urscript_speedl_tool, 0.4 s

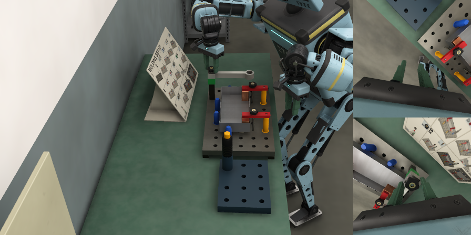R 81 966 1680, 0 100 0, -68 0 73, 43. L 344 928 1288, 0 100 0, -39 0 92, 31. Base. Camera 1165, -4 59 81, 100 7 0

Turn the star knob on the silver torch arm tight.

speedl(in_tool([0.000, 0.000, 0.000, 0.00, 0.00, -0.02]), a=5) # right
rq_move(207) # right
speedl(in_tool([0.000, 0.000, 0.000, 0.00, 0.00, 0.00]), a=5) # left
rq_move(182) # left
set_base([0.000, 0.000, 0.000])
